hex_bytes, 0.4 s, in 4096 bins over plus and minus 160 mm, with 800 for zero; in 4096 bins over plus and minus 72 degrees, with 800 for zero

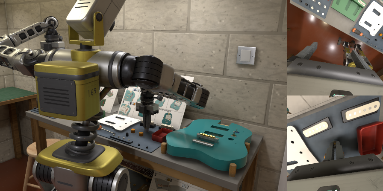R 22 470 1170, 0 100 0, 78 0 -62, 8. L -448 181 1233, 0 100 0, 93 0 -36, 110. Base. Camera 503, 0 26 97, 100 -1 0

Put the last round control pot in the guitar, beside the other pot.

80282A4F9800800800FFF800800800800800800000800800800
